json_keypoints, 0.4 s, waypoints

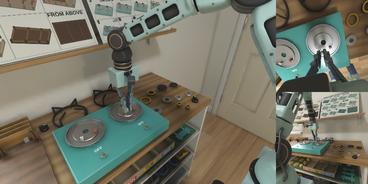R 537 135 889, 0 -1 -100, -4 -100 1, 11. Base. Camera 101 426 1291, 66 -53 -53, -64 -77 -2
{"arm": {"points": [536.4, 136.6, 1009.1, 537.4, 150.4, 888.9, 536.1, 119.7, 889.3]}, "base": [0.0, 0.0, 0.000]}

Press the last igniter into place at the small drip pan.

{"arm": {"points": [539.0, 142.3, 998.8, 540.3, 151.4, 878.7, 540.4, 131.3, 878.9]}, "base": [0.0, -0.1, 0.000]}
